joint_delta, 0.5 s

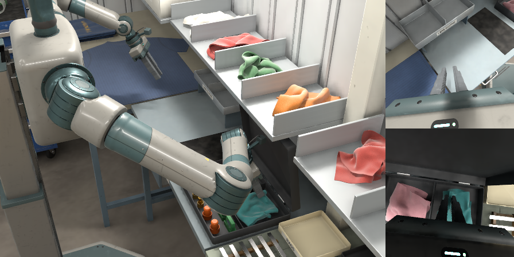R joints 61 41 -91 104 41 -70 73, 625 -216 53, 37 -3 -93, -1 -100 3, 11. L joints 87 90 -116 111 86 -33 -12, 499 517 161, 43 -25 -86, -50 -87 0, 22. Torso joints 783. Base. Camera 7 -1286 1191, 28 77 -58, 94 -35 -2

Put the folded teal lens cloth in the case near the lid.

R487509502484497537485497 B500500500
